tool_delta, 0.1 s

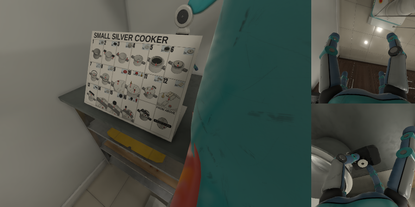R 111 196 525, 0 100 0, -4 0 -100, 29, tips 0 -21 123, 96 0 109, 0 21 123, -94 0 111. L -342 125 -232, 0 100 0, 87 0 50, 126, tips 0 73 123, 73 0 123, 0 -73 123, -73 0 123. Base. Head -60 38. Camera 291, 0 62 79, 100 0 0

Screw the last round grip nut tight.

R500500500500500495499i501500500m500500500r497500497 L500500500 B500500500 E501500
